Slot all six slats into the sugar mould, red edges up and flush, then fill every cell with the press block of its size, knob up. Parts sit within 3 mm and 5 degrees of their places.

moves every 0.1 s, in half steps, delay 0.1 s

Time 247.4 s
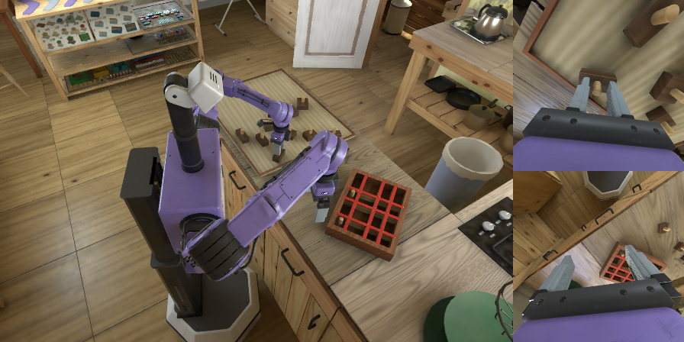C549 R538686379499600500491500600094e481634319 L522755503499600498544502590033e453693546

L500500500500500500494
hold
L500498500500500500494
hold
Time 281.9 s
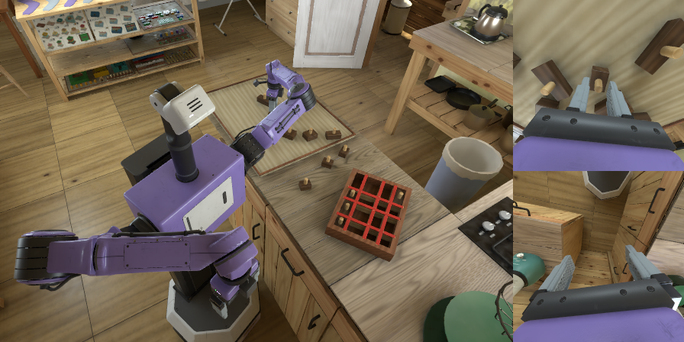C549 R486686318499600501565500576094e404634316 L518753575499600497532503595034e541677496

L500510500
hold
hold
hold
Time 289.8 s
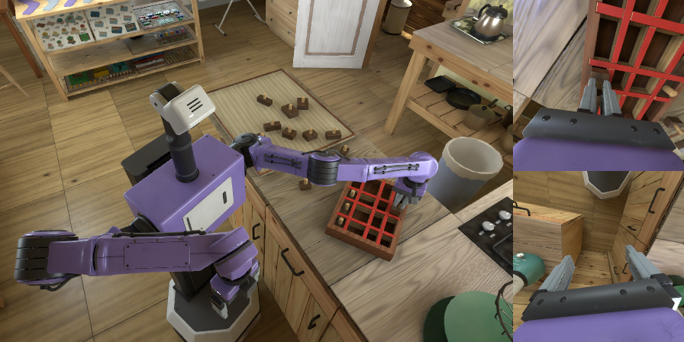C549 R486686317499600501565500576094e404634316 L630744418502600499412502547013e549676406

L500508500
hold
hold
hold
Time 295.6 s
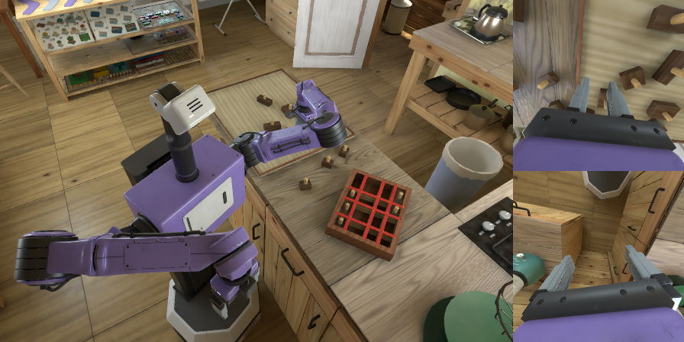C549 R486686317499600501565500576094e404634316 L547739514501600497453503588033e556663437

L415500598502518499500e501512612
L416498599503518500500e494514612
L414498600501518502500e486518615
L418508598501516502500e481526614
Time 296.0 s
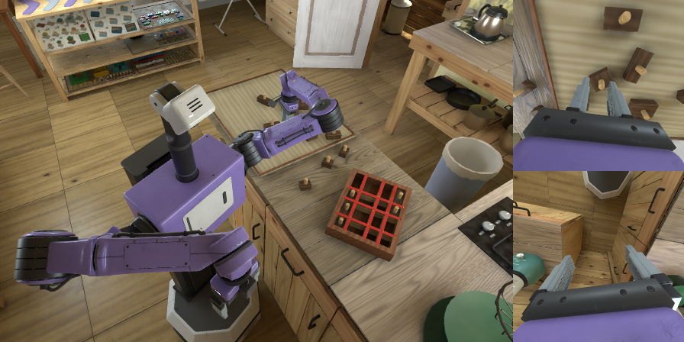C549 R486686317499600501565500576094e404634316 L530739533501600497463503593033e556665456

L423524592503514500500
L448540564503510500500
L474548533
L494536509
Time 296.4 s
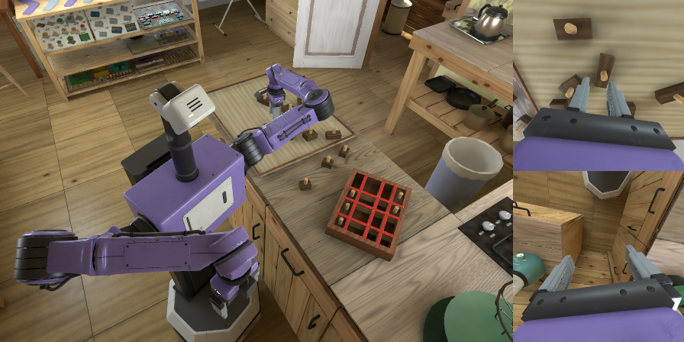C549 R486686318499600501565500576094e404634316 L517743549501600497471503596033e553669475

hold
hold
hold
hold
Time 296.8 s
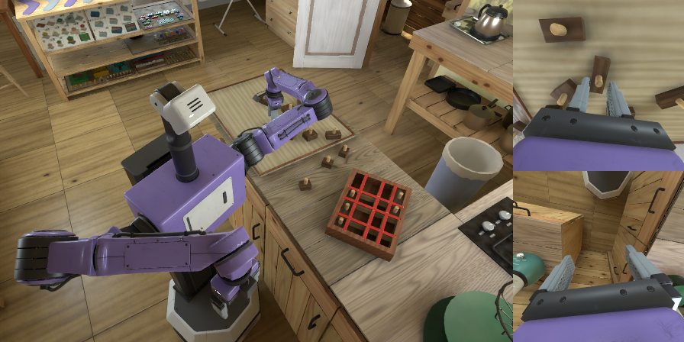C549 R486686317499600501565500576094e404634316 L516747550500600498472502596033e553671477

hold
hold
hold
hold
hold
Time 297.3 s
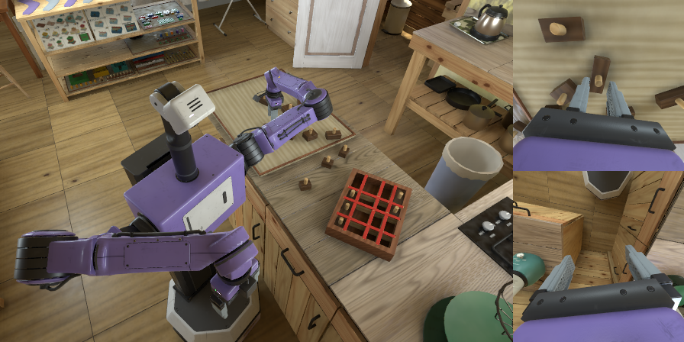C549 R486686317499600501565500576094e404634316 L516747550500600498472502596033e553671477

L500504500
L500510500
L500520500
L500526500
L501528502
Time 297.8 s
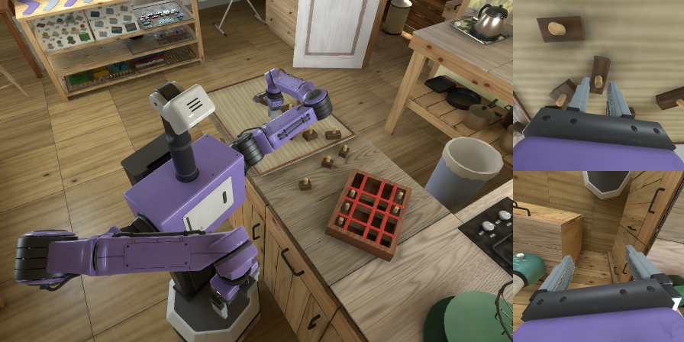C549 R486686317499600501565500576094e404634316 L516749550500600498472502596033e553671477

L501526502
L501524502
L500518500
hold
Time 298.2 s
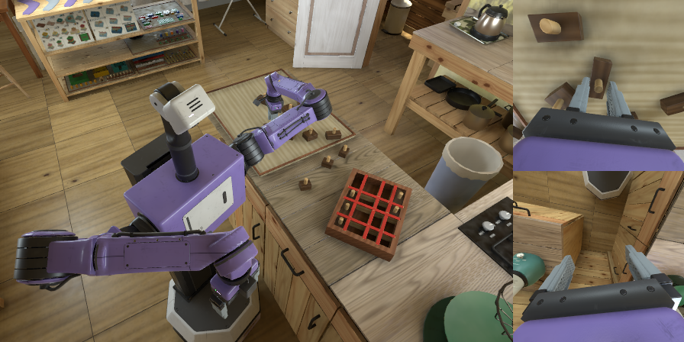C549 R486686318499600501565500576094e404634316 L517753550500600498472502596033e553673478

hold
hold
hold
L500500500500500500494
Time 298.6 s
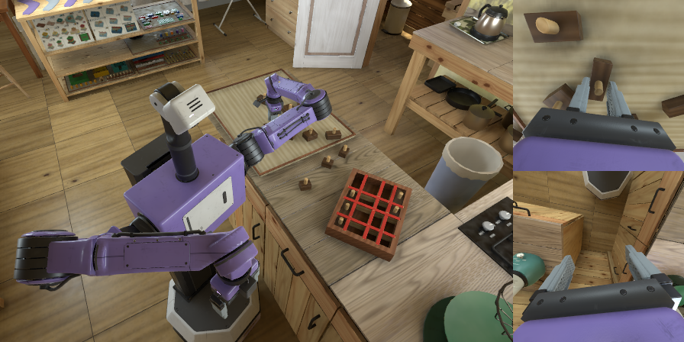C549 R486686317499600501565500576094e404634316 L517755550500600498472502596033e553673478

hold
L500500500500500500494
hold
L500500500500500500494
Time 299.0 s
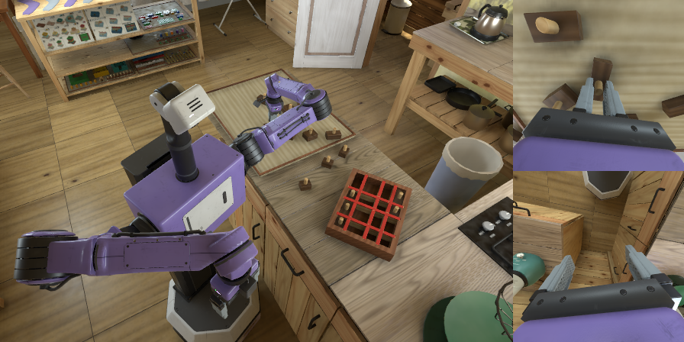C549 R486686317499600501565500576094e404634316 L517755550500600498472502596021e552673478

hold
L500500500500500500495
hold
L500500500500500500495
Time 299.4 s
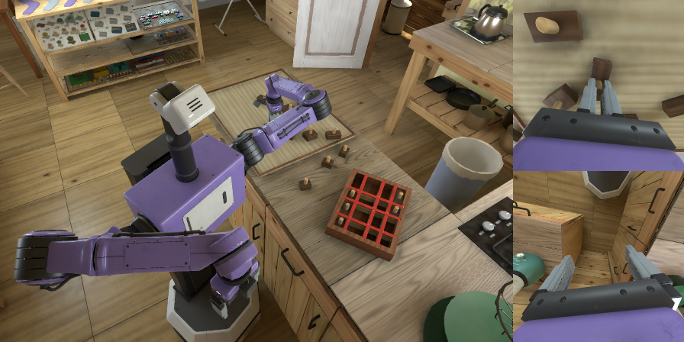C549 R486686317499600501565500576094e404634316 L517755550500600498472502596014e552673478

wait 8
L500476500
L500448500
L500412500e500480483
L503392498e499476478
L525398480500496500500
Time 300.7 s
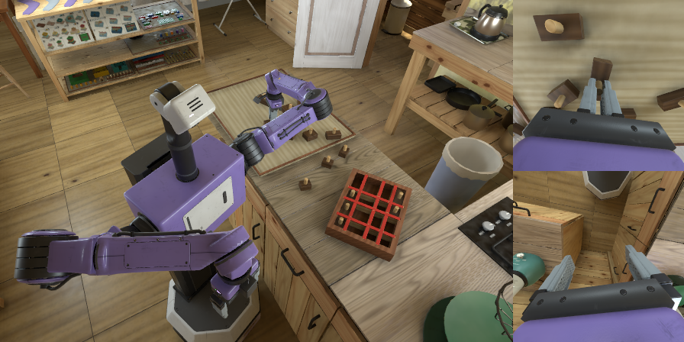C549 R486686318499600501565500576094e404634316 L517748550500600498472502596014e553671477

L549420455500490500500
L573454431500484500500
L587478416499482498500e518478398
L593494409497482500500e518488394
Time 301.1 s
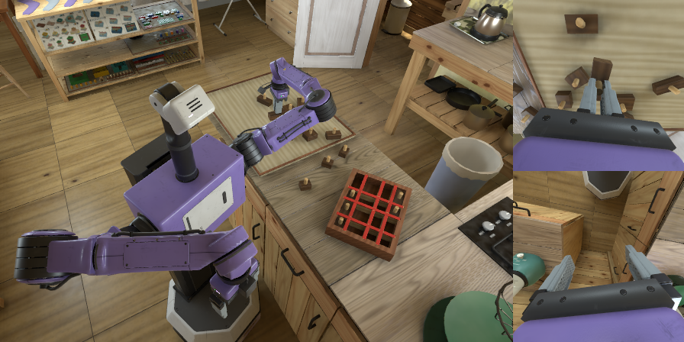C549 R486686318499600501565500576094e404634316 L522734546501600498469502595014e554665466

L593502407497480500500e511492391
L594502404497480500500e503490390
L595502403497480500500e497494392
L595500403500480500500e489496395
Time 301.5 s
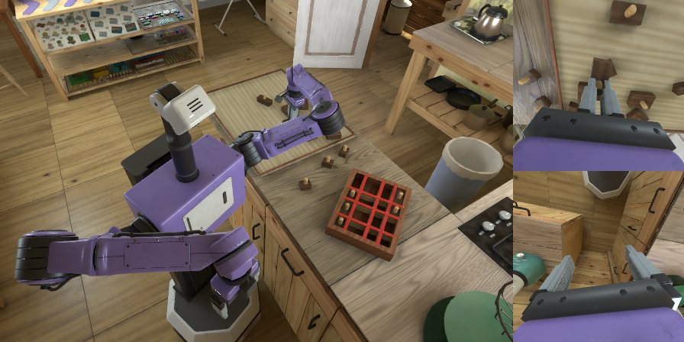C549 R486686318499600501565500576094e404634316 L539732528501600498457502590014e556663447

L594500404500480500500e484498401
L595500405500480500500e479498409
L595500405497480500500e476498419
L596502407497480500500e475500427
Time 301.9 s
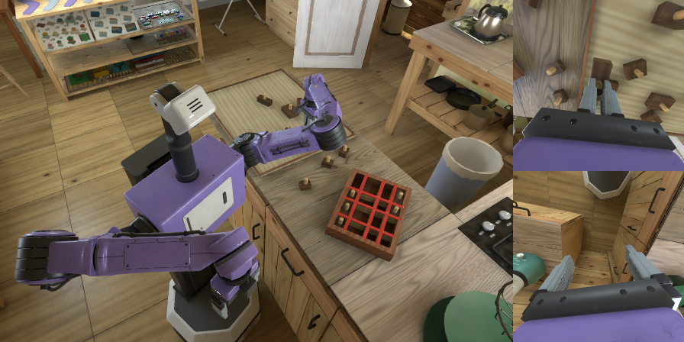C549 R486686317499600501565500576094e404634316 L553732514501600499448501585014e554663430

L597502409499480498500e475500437
L597502409499480498500e477502443
L597500409499480498500e477502450
L594498408499480498500e477502457
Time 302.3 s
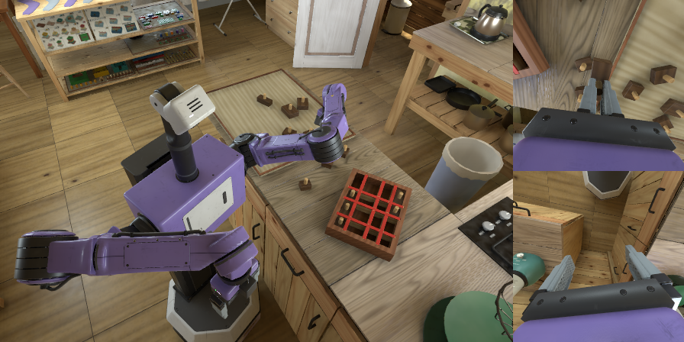C549 R486686318499600501565500576094e404634316 L572732496501600499437502577014e550663418

L593498407500480500500e479502463
L591498408500480500500e484504470
L590500409499480498500e489506478
L592502412499480498500e495508486
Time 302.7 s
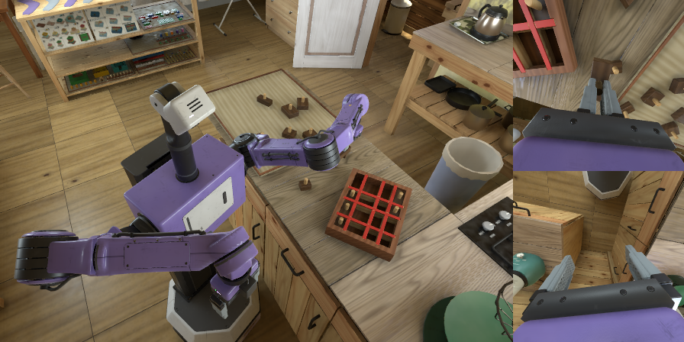C549 R486686317499600501565500576094e404634316 L588732479501600499428501569014e546664411

L595502410499480498500e500508493
L597500409499480498500e506510498
L598500406499480498500e510512503
L598498406499480498500e514514510
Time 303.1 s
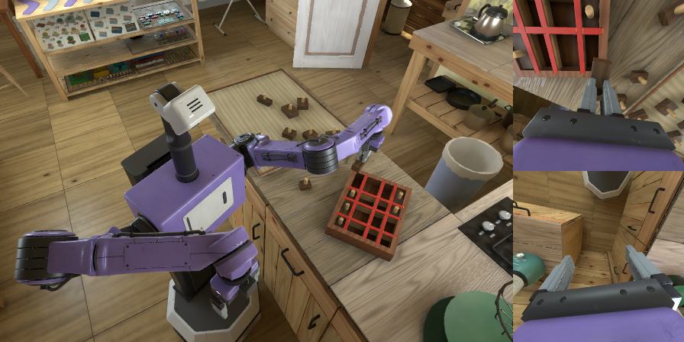C549 R486686317499600501565500576094e404634316 L605732464501600499420502560014e545666409

L597502409499480498500e522520517
L593512414499482498500e528528522
L583528424499484498500e532536524
L557544449499488498500
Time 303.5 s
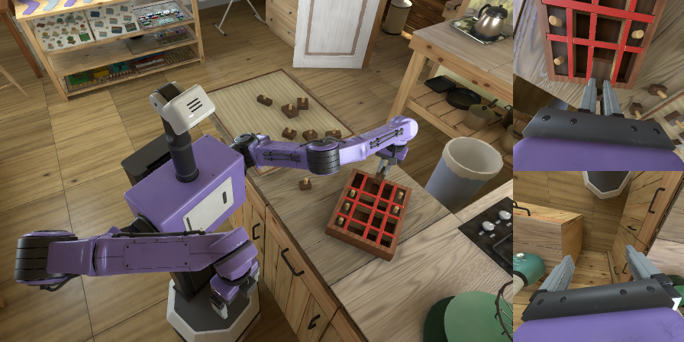C549 R486686317499600501565500576094e404634316 L621732448501600499413502550014e549669411

L529550475
L510538493
hold
hold
